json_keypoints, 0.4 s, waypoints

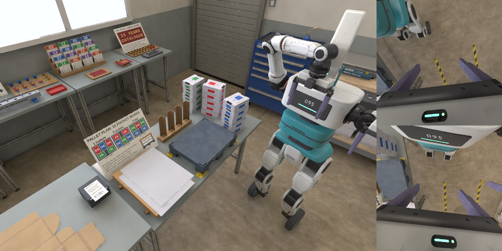R 303 38 554, 0 0 -100, 0 100 0, 128. L 274 345 456, 0 0 -100, 0 100 0, 128. Base. Camera 1208 360 1122, -47 -61 -64, -79 61 0
{"right": {"points": [302.8, 38.0, 674.0, 302.8, -35.9, 553.9, 302.7, 112.1, 554.0]}, "left": {"points": [274.4, 345.0, 575.7, 274.2, 419.0, 455.7, 274.1, 271.0, 455.7]}, "base": [0.0, 0.0, 0.000]}

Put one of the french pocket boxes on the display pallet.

{"right": {"points": [302.5, 37.5, 674.3, 302.5, -36.4, 554.3, 302.4, 111.6, 554.3]}, "left": {"points": [273.9, 344.5, 576.0, 273.9, 418.5, 456.0, 273.9, 270.5, 456.0]}, "base": [77.8, -4.4, -0.115]}
